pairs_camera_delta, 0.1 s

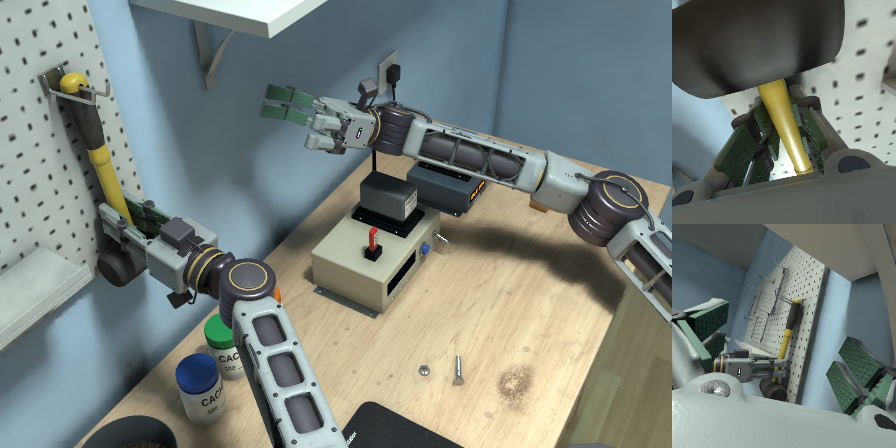R -73 -162 1019, -72 0 -69, -61 -47 63, 112. L -304 -12 971, -82 -46 35, -57 55 -61, 22. Camera 962, -5 -76 -65

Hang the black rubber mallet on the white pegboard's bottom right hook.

R: position x=+0 y=+0 z=+0 | L: position x=-1 y=-1 z=+0 rotation rx=+0.2 ry=-0.1 rz=+0.1 grip=-22
